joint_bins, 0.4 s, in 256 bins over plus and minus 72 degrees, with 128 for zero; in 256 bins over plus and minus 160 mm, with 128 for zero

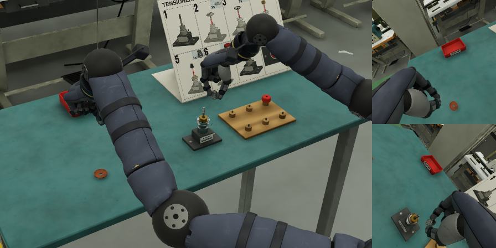R joints 82 6 -46 64 42 -91 26, 692 -27 144, -1 0 -100, 97 24 -1, 5, tips 15 33 124, 16 60 125, 7 44 67, -10 41 60, -22 40 55. L joints 89 31 -49 52 61 -82 16, 736 290 183, 1 -17 -98, -100 0 -1, 0, tips 15 -40 124, 18 -51 126, 7 -44 68, -10 -41 61, -22 -40 55. Torso joints 551. Base. Camera -95 804 852, 60 -56 -58, -67 -74 3

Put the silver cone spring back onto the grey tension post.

128 122 126 120 125 133 129 0 128 128 128 128 128 128 128 128 128 128 128 128 128 128 128 128 128 128 128 128 128 128 1 128 128 128 128 128 128 128 128 128 128 128 128 128 128 128 128 128 128 128
